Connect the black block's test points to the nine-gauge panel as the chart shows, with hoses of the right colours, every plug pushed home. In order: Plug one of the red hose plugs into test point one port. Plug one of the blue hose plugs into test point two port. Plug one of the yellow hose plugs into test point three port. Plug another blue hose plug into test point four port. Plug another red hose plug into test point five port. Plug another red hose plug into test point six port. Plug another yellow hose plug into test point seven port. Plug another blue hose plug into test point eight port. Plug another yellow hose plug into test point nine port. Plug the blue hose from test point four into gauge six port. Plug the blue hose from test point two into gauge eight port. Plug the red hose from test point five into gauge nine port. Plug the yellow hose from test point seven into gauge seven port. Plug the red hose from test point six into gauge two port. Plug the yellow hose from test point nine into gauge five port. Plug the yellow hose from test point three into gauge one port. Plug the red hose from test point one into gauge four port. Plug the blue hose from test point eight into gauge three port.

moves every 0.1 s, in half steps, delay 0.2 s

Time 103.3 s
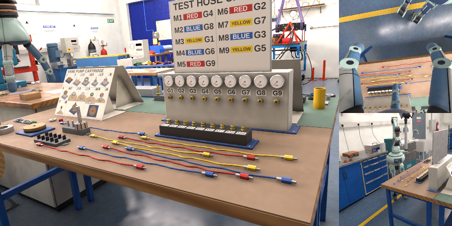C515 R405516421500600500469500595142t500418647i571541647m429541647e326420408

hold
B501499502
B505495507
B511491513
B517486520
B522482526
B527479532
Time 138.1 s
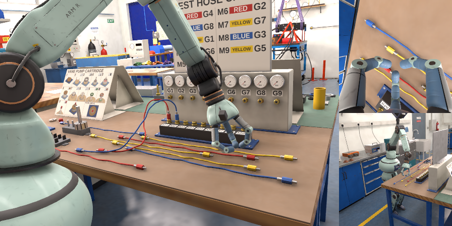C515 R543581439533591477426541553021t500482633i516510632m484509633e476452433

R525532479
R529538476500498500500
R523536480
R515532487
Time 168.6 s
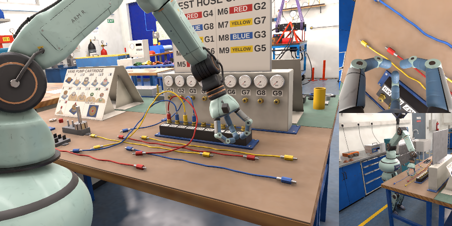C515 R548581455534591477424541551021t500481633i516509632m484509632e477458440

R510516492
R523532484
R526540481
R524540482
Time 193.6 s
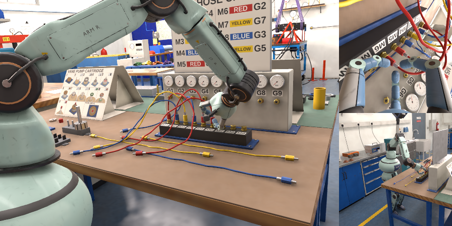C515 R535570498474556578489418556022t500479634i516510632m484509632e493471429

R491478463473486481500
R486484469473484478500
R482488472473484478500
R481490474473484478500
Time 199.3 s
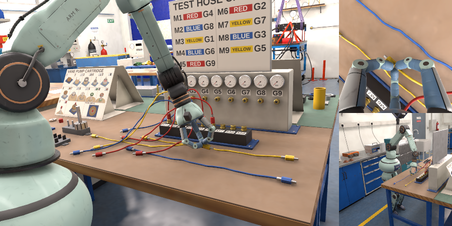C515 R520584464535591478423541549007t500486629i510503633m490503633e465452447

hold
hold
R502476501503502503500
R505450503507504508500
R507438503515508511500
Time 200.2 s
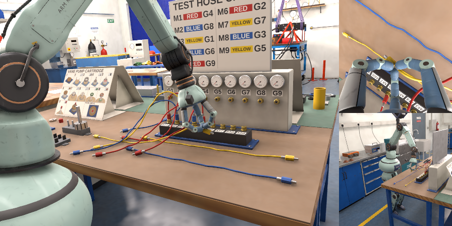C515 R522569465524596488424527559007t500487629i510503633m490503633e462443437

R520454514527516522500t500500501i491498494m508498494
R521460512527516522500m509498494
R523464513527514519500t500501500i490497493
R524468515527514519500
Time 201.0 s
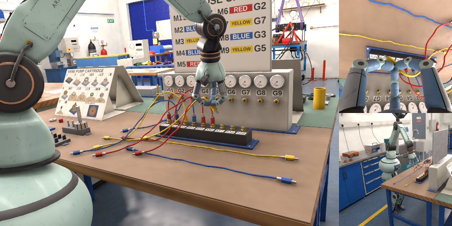C515 R531552473496597525439478576007t500487629i510503633m490503633e469443427

R529490529526514521500
R530498531526514521500
R529506533528516520500
R524518533528516520500
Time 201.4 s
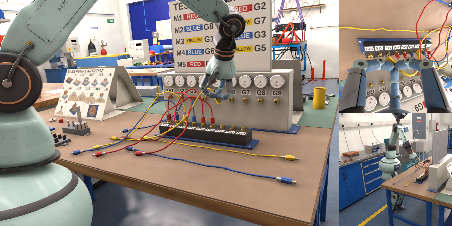C515 R536548479485589544452455575007t500487629i510503633m490503633e477449426

R522526534528516520500
R520534533527516519500
R515540534525514518500
R507544532523512517500i490498493
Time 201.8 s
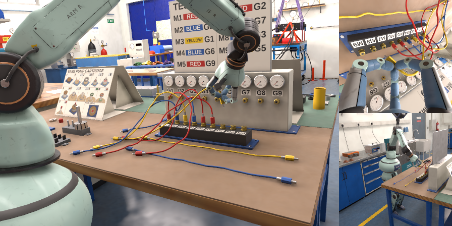C515 R542552487479575562469434569007t500487629i510503633m490503633e486459426

R502546529520512514500
R496548527514508509500
R494542522
R497526512t500498501i492499495m507499496
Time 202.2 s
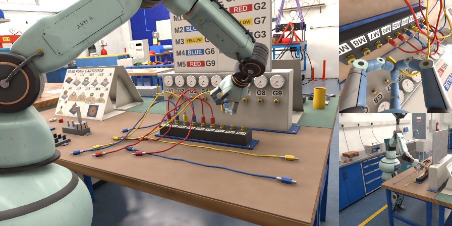C515 R543561494477562575483422560006t500487629i510503633m490503633e492469428

R498508504
hold
hold
Ri493499495
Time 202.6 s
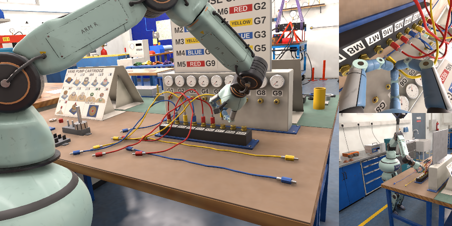C515 R543566497477561576484421559007t500485630i510503633m490503633e493472429

Rt500498501i495500497m505500497
R499508497502500501500
R500516496504500500500
R502516496505500498500
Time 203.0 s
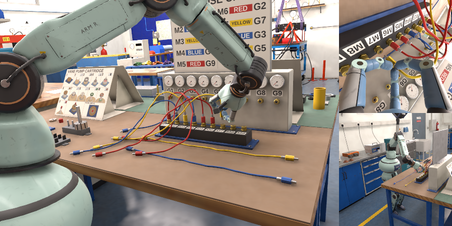C515 R542566497477561576484421559009t500484630i510503632m490503633e493472429

R501512498504500500500
R499512502
R500510504
R503508503
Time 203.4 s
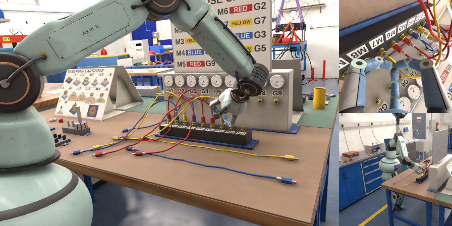C515 R543569496478558578484419556009t500483631i510503632m490503632e495475428

R502510501
Rt500501500m505499497
R500504500i494498496m506498496
Rt500502499i493498495m507498495
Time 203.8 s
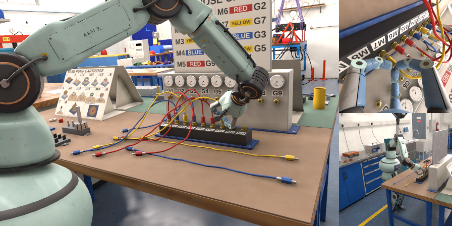C515 R543571497478558578484419556009t500483631i510504633m490504633e495476429

Rt500502499i492497495m508497495
Rt500502499i491497494m509497494
R500506500t500502499i490496493m510496493
R502514501
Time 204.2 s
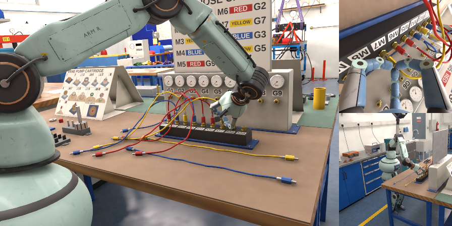C515 R543571497478558578484419556008t500485630i510504632m490504632e495476429

R499520502
R500522500t500503499i489495493m511496493
R500522500
R499516502t500502500m511495493
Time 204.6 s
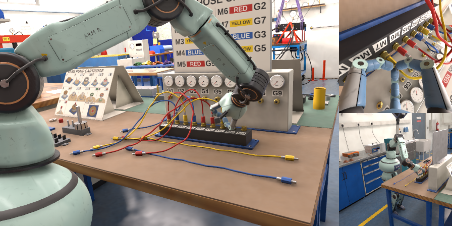C515 R543573497478558578484419556007t500487629i510504632m490504632e496478429

R499508502
R499498502
R499494502
Ri489496493
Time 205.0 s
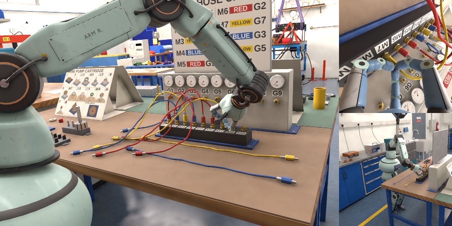C515 R543573496478558578484419556006t500488629i510504633m490504633e496478429

Rt500500501i492498495m508498495
Rt500501500
hold
Ri496499498m504499498
Rt500501500i499500500m501500500
Rt500498500i502501500m498501500
Rt500495500i504503500m496503500
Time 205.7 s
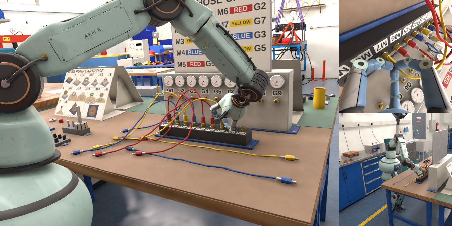C515 R543573497478559578484419556007t500486630i510503633m490503633e496477429

Ri504503500m496503500
R500500500t500499500
Rt500501502i504504500m496504500
Rt500500502i502503499
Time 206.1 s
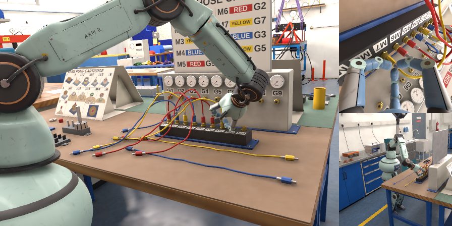C515 R543572497478558578484419556015t500482630i514505633m487505633e496477429

Rt500499502i501503499m498503499
hold
hold
hold
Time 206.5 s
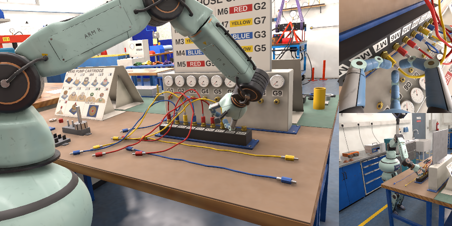C515 R543572497478559578484419556020t500482632i516509632m484509632e496477429

R503494488
R511482467
R518472447495498496500
R524468434487494490500
R526472430478490485500
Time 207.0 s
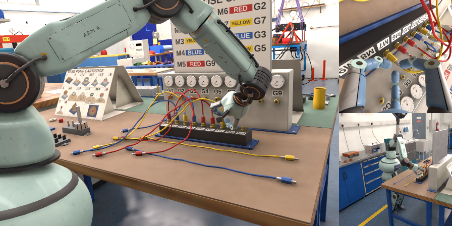C515 R545569490478560577482420557020t500482632i516509632m484509632e496474425

R524480434473488483500
R521486441473486483500
R519488445472486480500
R517490448472486480500
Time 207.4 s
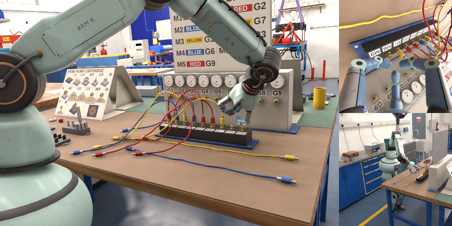C515 R550565475480575563468434568020t500482632i516509632m484509632e494467421

R515490449471486482500
R514494451469488481500
R512496450470488479500
R507496451472486480500
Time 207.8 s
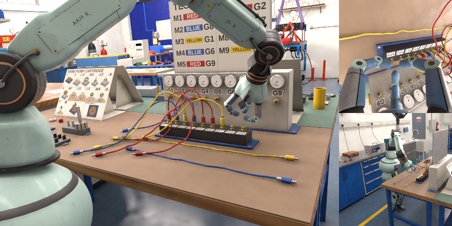C515 R554563463487589544453455576020t500482632i516509632m484509632e490462420

R506498450472486480500
R503500451470486479500
R503502451469486481500
R500504452471488482500
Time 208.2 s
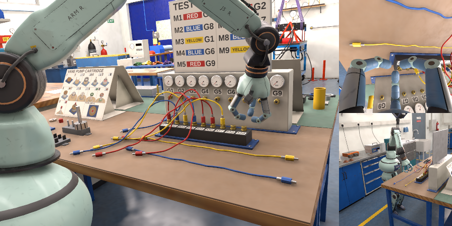C515 R556563451497597524440479577020t500482632i516509632m484509632e486456420

R499506451472488480500
R495510449470486479500
R493512448470486479500
R494518446471488482500
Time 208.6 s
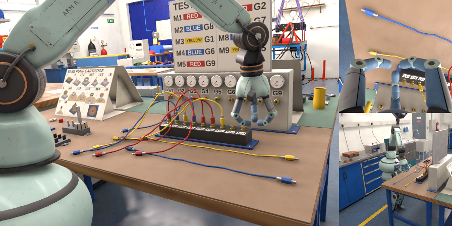C515 R556564439510599503432504573020t500482632i516509632m484509632e481451421

R497522446471488482500
R499532445472488480500
R505542443472488480500
R511550452476490485500
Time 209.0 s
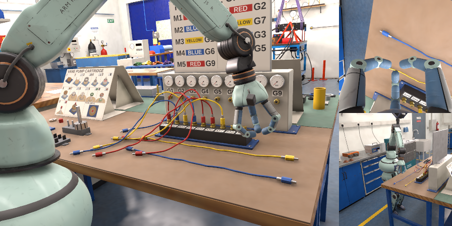C515 R556569427524596484427529563020t500482632i516509632m484509632e479449422

R515554467486494491500
R513542482
R506520492
hold
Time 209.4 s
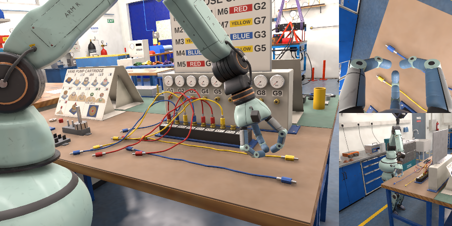C515 R559579419532592476427540555020t500482632i516509632m484509632e484455422

hold
R500500500
R507510494498498499500
R519526487
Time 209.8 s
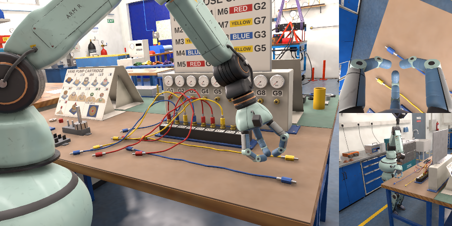C515 R559580418532592476427540555020t500482632i516509632m484509632e485455422

R526538481
R527540479
R521538483
R511532490
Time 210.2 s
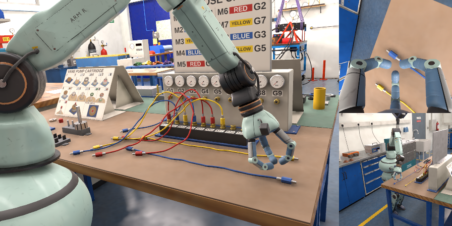C515 R564587415532591475427541554020t500482632i516509632m484509632e490461421

R504526495
R501526498
R501522498
hold
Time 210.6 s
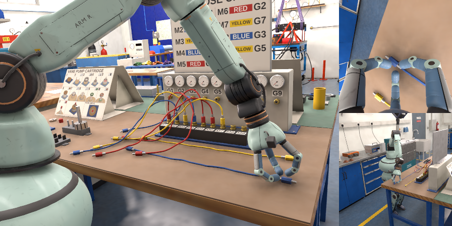C515 R565593413532591475427541554020t500482632i516509632m484509632e493466421

Rt500500502
Rt500500503
hold
Rt500503502i496498500m504498500
hold
Ri496498500m504498500
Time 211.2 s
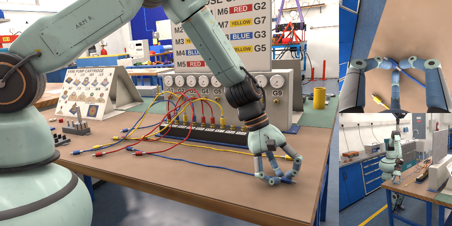C515 R565593413533591475427541554020t500482631i516509632m484509632e493467421

Rt500503501i496498500m504498500
Ri496498500m504498500
R497510501t500498501i501500500m504498500
Rt500499501i499499499m501500500
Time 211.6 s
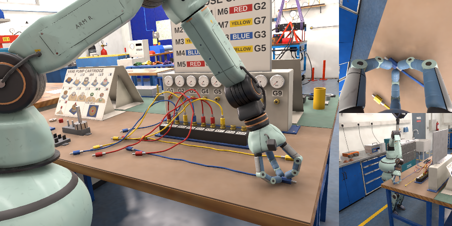C515 R566593413533591475427542554013t500483631i512507633m489506633e493467421

Rt500502500i495498497m504498497
Rt500505499i492496495m507496495
R500508500502500501500t500507498i490495493m509495493
R500502500
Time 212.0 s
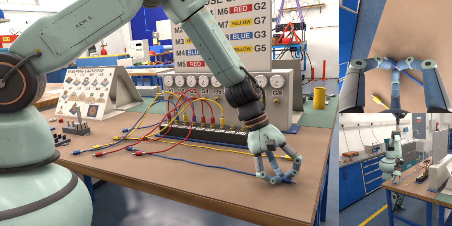C515 R565593413533591475427542554012t500482631i511506633m490506633e493467421

R500490500
R500476500t500502500
R499466502
R499462502t500500501i493497495m507498495
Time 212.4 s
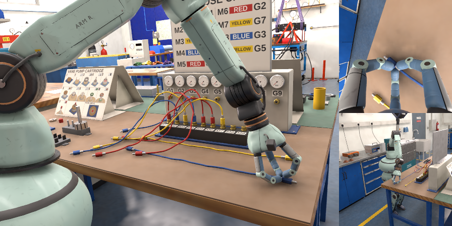C515 R565592413533591476427541554007t500488629i510505632m490504632e492465421

R500460500t500499501i494498496m506499496
R500468500
R498484499
Ri494499496
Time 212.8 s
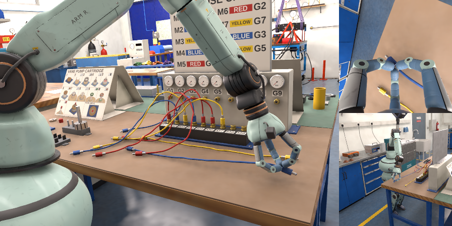C515 R565584414533591476427541554007t500487629i510504632m490504632e489460420

R500500500
hold
R499486502501500503500
R500460504503502503500
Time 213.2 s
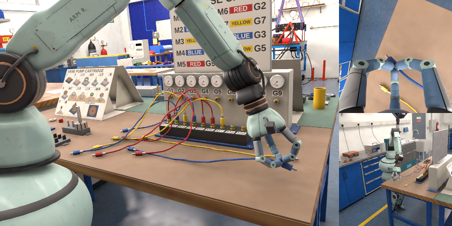C515 R565583414533591476427541555007t500487630i510504632m490504632e489459420

R500434513510506507500
R499418526518510513500
R498418539525514518500
R496432551528514520500t500501499i493498495m507498495
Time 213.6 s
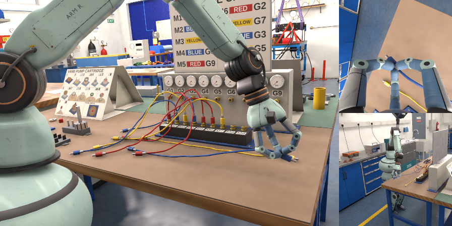C515 R565572416528594479427535559007t500487630i510504632m490504632e484453418

R495444557530514521500t500502499i492497495m508498495
R494452561530514521500
R494458561530514521500m508497494
R494466561530514521500
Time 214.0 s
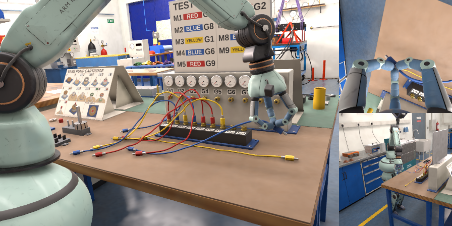C515 R563558427514599497431512571007t500487629i510504632m490504632e482450417

R493472563529514522500i492497494
R493478563529514522500
R490484564528514520500
R488488563528514520500
